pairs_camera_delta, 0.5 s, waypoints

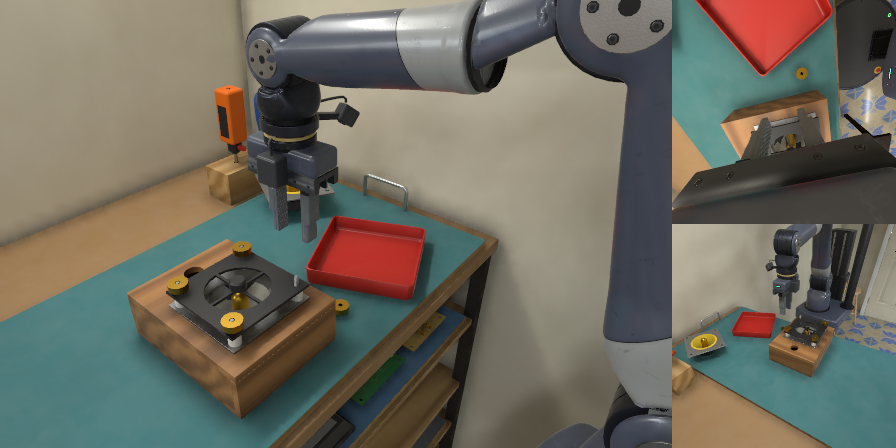R -55 2 660, 0 85 53, 79 32 -52, 40. Camera 511, 0 -85 -53

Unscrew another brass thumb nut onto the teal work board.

position x=-74 y=-4 z=+6 rotation rx=-0.3 ry=+21.5 rz=+13.4
